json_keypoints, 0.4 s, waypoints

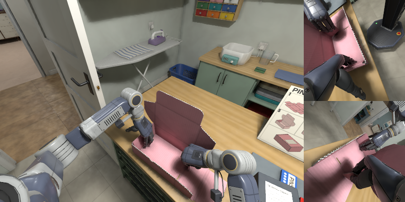R 431 -64 897, 29 -6 -95, 22 98 1, 0, tips 14 38 123, 21 50 125, 4 51 123, -12 51 121, -29 51 109. L 499 192 904, 11 41 -91, 20 88 42, 96, tips 15 12 123, 21 -105 125, 4 -106 125, -13 -107 121, -26 -93 107. Base. Head 14 40. Camera 113 22 1488, 74 18 -65, 24 -97 0
{"right": {"points": [396.3, -57.0, 1011.7, 429.3, -73.9, 897.1, 433.6, -54.3, 897.2], "thumb": [14.3, 38.4, 122.9], "index": [21.0, 49.7, 125.3], "middle": [4.2, 50.9, 123.1], "ring": [-12.3, 51.3, 121.3], "little": [-28.6, 50.7, 109.5]}, "left": {"points": [486.1, 142.8, 1012.4, 510.5, 243.3, 928.4, 487.6, 140.9, 879.1], "thumb": [14.9, 12.3, 123.0], "index": [21.3, -104.8, 124.5], "middle": [3.9, -106.0, 125.4], "ring": [-12.8, -106.8, 121.3], "little": [-25.6, -92.9, 107.0]}, "base": [0.0, 0.0, 0.000], "head": [0.244, 0.702]}

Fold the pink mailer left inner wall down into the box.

{"right": {"points": [398.4, -58.3, 1000.7, 429.4, -75.5, 885.6, 433.8, -56.0, 885.7], "thumb": [19.8, 69.0, 107.1], "index": [18.8, 30.2, 115.5], "middle": [4.5, 44.1, 119.7], "ring": [-12.0, 47.8, 120.0], "little": [-27.1, 48.0, 108.5]}, "left": {"points": [491.8, 140.1, 1011.9, 520.3, 241.2, 929.8, 491.2, 141.2, 878.6], "thumb": [14.9, 11.9, 123.7], "index": [21.3, -106.0, 124.4], "middle": [3.9, -106.0, 125.3], "ring": [-13.3, -106.6, 122.1], "little": [-25.2, -93.0, 105.9]}}
